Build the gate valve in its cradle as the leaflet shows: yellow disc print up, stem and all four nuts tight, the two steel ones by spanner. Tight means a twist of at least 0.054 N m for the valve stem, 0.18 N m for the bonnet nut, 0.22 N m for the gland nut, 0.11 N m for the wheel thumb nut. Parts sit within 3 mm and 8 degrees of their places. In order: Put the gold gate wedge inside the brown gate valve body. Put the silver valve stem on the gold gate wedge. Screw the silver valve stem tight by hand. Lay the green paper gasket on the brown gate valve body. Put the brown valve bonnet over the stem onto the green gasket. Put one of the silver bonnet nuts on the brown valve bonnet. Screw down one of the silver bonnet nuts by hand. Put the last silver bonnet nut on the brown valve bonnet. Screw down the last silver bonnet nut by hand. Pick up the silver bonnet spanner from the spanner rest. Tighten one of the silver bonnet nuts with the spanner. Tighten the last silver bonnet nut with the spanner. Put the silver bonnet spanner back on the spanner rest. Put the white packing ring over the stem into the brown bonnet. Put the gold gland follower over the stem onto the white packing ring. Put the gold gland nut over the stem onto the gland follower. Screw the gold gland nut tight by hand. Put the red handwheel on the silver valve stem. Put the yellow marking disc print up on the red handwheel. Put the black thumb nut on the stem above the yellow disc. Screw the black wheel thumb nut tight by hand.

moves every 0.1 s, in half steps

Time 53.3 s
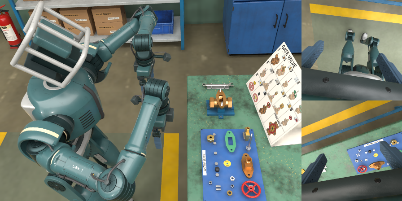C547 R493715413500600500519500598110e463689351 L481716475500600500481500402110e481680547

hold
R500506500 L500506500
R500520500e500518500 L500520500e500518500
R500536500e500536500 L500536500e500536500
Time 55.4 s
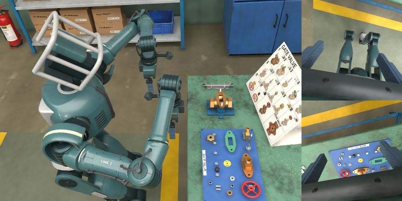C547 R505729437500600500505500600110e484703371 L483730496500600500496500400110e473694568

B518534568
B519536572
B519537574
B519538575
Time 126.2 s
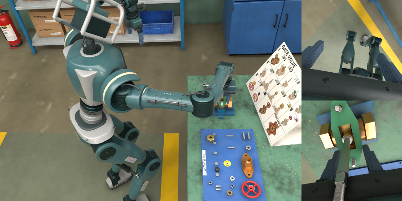C547 R565782507500600500600500492045e532710441 L461730582500600500554500416110e411694635

R500500500500500500515
R500500500500500500513
hold
hold
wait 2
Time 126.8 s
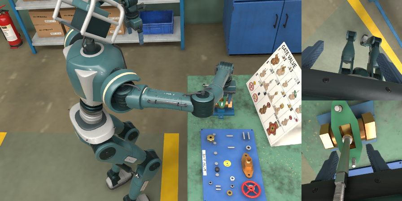C547 R565782507500600500600500492058e532710441 L461730582500600500554500416110e411694635

R500480500500506500500
R500458498500514500500
R502448492500524500500
R503454482500532500482
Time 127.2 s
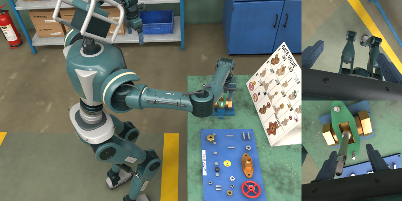C547 R565775506500600500598500481058e531708440 L461730582500600500554500416110e411694635

R509472460500534500500
R512492440500536500500
R513502427500536500500
R513506427500536500500
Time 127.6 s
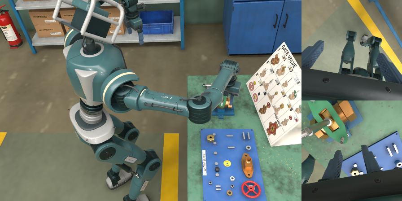C547 R567771495500600500590500456040e528708431 L461730582500600500554500416110e411694635

R513508427500536500500
R513508429500536500500
R513506427498536500500
R515504427498536500500e477500467
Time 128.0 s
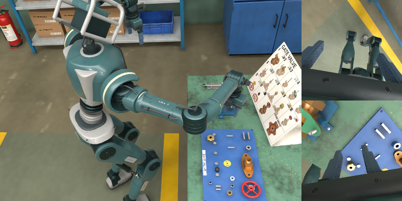C547 R571773479500600500575500433040e522710421 L461730582500600500554500416110e411694635

R515504427500536500500
R515504427500538500500
R513506427500538500500
R515506427500536500500
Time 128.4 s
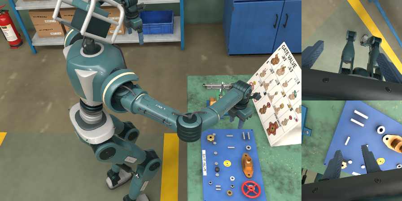C547 R574774463500600500553500415040e517711414 L461730582500600500554500416110e411694635

R515506427500536500500
R513506425500536500500
R513506425498536500500
R513506427498536500500
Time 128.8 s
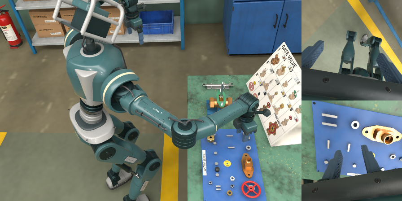C547 R577775447500600500528500404040e513712409 L461730582500600500554500416110e411694635

R513506427500536500500
R511508428500536500500
R511514430500536500500
R512520438498532498500
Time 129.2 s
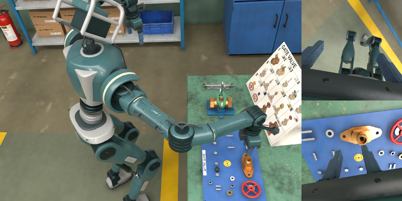C547 R580777431499600501501501400040e510713407 L461730582500600500554500416110e411694635

R507528460498518498500
R501532486500506500500
R500522498
hold
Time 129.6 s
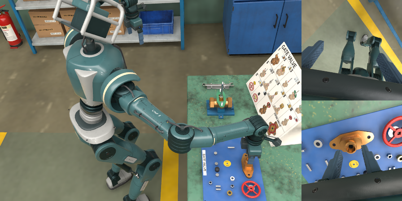C547 R581783426500600500492500400040e510714407 L461730582500600500554500416110e411694635

hold
hold
R500514502
R502530502
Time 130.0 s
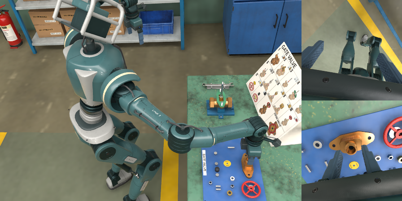C547 R581785426500600500493500400040e510714407 L461730582500600500554500416110e411694635

R502532502
R500524502
R500514502
R500504500
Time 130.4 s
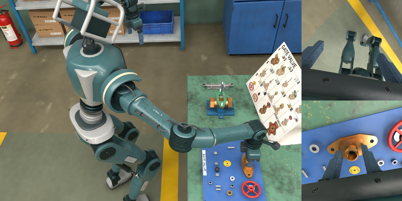C547 R582789427500600500493500400040e511715408 L461730582500600500554500416110e411694635

hold
R500500500500500500460
R500500500
hold
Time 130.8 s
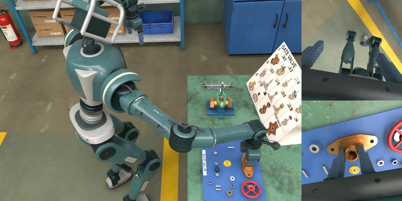C547 R582789427500600500493500400026e511715408 L461730582500600500554500416110e411694635

hold
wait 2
R500498500
R500486500
R500474500
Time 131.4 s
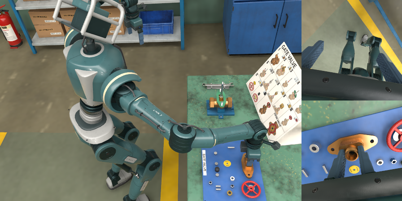C547 R582788426500600500493500400026e511715408 L462730582500600500554500416110e411694635

R502466502
R502468504
R500478502
R500490500
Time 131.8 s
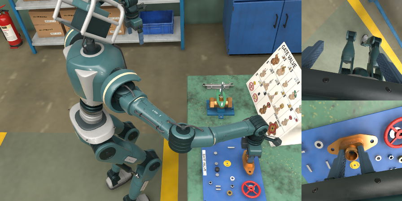C547 R582783427500600500493500400026e510714407 L461730582500600500554500416110e411694635

hold
hold
R498478506
R497460516
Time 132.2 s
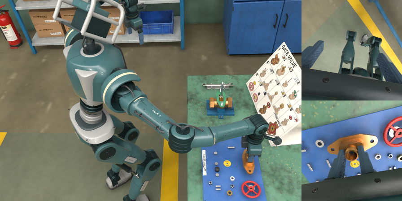C547 R582781428500600500493500400026e510714407 L462730582500600500554500416110e411694635

R494448542
R490446568
R487446587e512484512
R481448591e517480515 Le500496500
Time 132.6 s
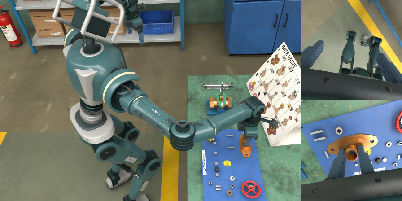C547 R579770442500600500493500400026e511712408 L462730582500600500554500416110e411693635

R481446593
R483446589
R483446591
R481448591
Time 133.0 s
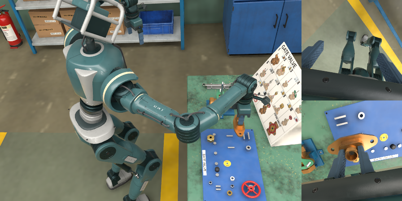C547 R575759462500600500493500400026e516709413 L461730582500600500554500416110e411693635

R483446589
R485444585e527470541
R485444587e528464547
R485444589
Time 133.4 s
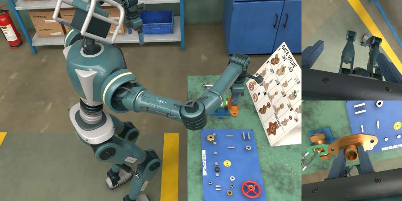C547 R571748481500600500493500400026e522703422 L461730582500600500554500416110e411694635

R485444591
R485446591
R485452589
R487462583
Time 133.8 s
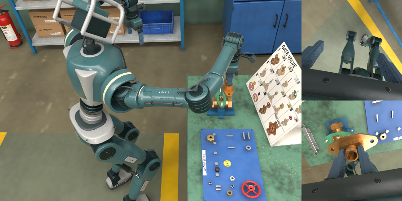C547 R568737500500600500493500400026e528696436 L461730582500600500554500416110e411694635

R490476562
R494488544
R495496530
R495502526
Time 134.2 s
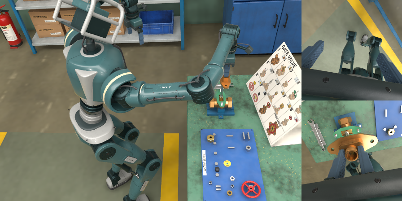C547 R566736509500600500493500400026e530694444 L461730582500600500554500416110e411694635

R495522528
R495544530
R499564520
R502568508e506522502
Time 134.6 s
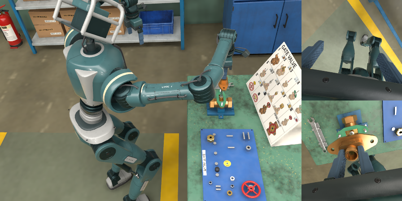C547 R566747515500600500493500400026e532697448 L461730582500600500554500416110e411694635

R502558500e504518498
R500542498e502512496
R498532498
R500524500
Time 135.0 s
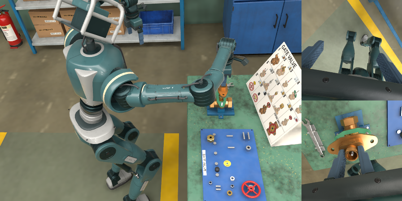C547 R566757514500600500493500400026e532701447 L461730582500600500554500416110e411693635

R500512500
R500502500
hold
hold
R498504500
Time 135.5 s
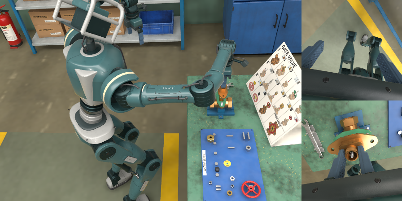C547 R566758514500600500493500400026e533702447 L461730582500600500554500416110e411693635

R496514500
R496522500
R498522500
R500520500
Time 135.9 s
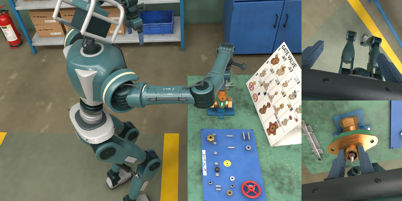C547 R566763514500600500493500400026e533703447 L461730582500600500554500416110e411693635

R498518500
R498510500
R500504500
R500500500
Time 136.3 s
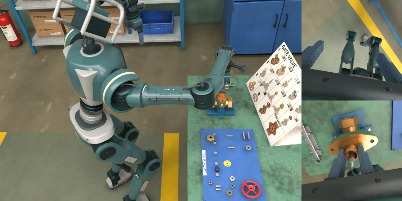C547 R566766514500600500493500400026e533705447 L461730582500600500554500416110e411693635

R500500500
R498500500
R498502500
hold
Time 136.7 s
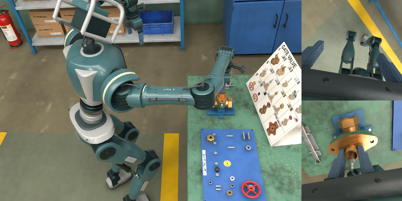C547 R565767514500600500493500400026e533705447 L461730582500600500554500416110e411693635

hold
hold
R500504500
R500514500
R500518500
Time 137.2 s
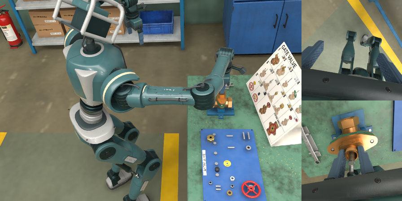C547 R565769514500600500493500400026e533706447 L461730582500600500554500416110e411693635

R500514500
R498508500
R498504500
hold
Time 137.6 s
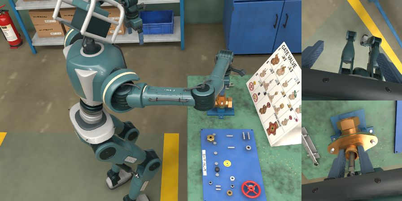C547 R565772514500600500493500400026e533707447 L461730582500600500554500416110e411693635

hold
R500502500500500500514
hold
hold
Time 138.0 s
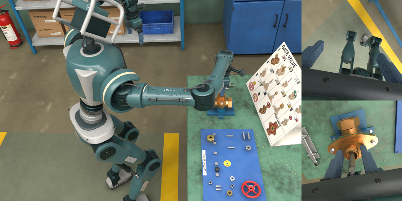C547 R565772515500600500493500400040e533707447 L461730582500600500554500416110e411693635

hold
hold
hold
R500478498500496500500
R500452498500490498500
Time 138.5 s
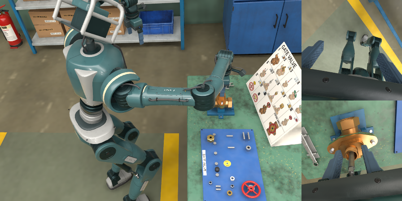C547 R565770514500600500494500400040e533707447 L461730582500600500554500416110e411693635

R500426498500482498500
R500412496500474496500
R499418482500468496500
R499438462500464496484e485474467
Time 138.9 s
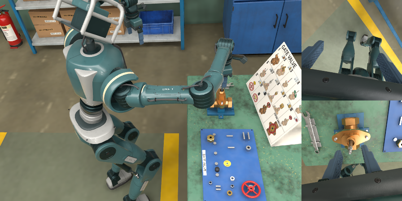C547 R565753513503600501512500401040e532701444 L461730582500600500554500416110e411693635

R500478434500466496500
R497514412500468496500
R494534400500468498500
R494538396502466498500
